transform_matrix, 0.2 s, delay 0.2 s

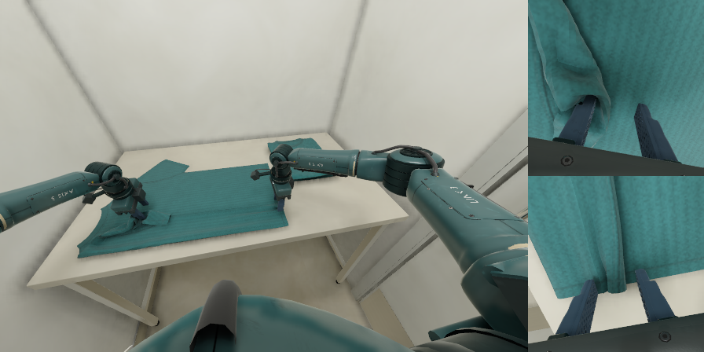R 530 -153 40, 0 0 -100, 100 0 0, 45. L 596 342 35, 20 0 -98, 98 -1 20, 45. Base. Head -11 41. Camera 112 -16 550, 74 -14 -65, -19 -98 0
right matrix: 0.000 1.000 -0.004 0.530 1.000 0.000 0.001 -0.153 0.001 -0.004 -1.000 0.040; gripper: 0.045
left matrix: 0.010 0.981 0.196 0.596 1.000 -0.009 -0.001 0.342 0.000 0.196 -0.981 0.035; gripper: 0.045
base: 0.000 0.000 0.000
head: -0.192 0.713

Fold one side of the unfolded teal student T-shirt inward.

right matrix: -0.001 1.000 -0.002 0.555 1.000 0.001 0.001 -0.153 0.001 -0.002 -1.000 0.044
left matrix: 0.009 0.951 0.308 0.628 1.000 -0.009 -0.001 0.343 0.002 0.308 -0.951 0.037
